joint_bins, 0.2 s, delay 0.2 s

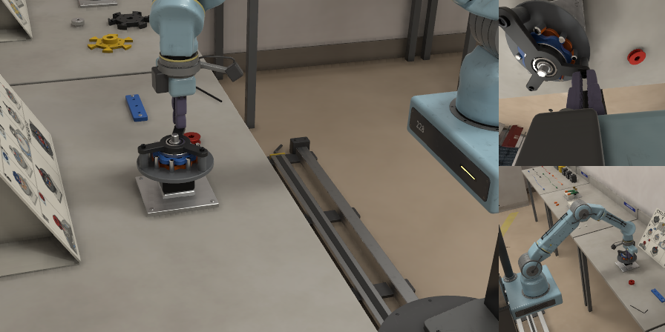R joints 1 48 -3 83 -12 58 -23, 659 -22 116, 1 1 -100, 5 -100 -1, 7. Torso joints 532. Base. Camera 921 1212 743, -26 -83 -49, -96 29 2

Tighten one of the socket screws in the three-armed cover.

120 130 114 126 142 130 173 22 128 128 128 128
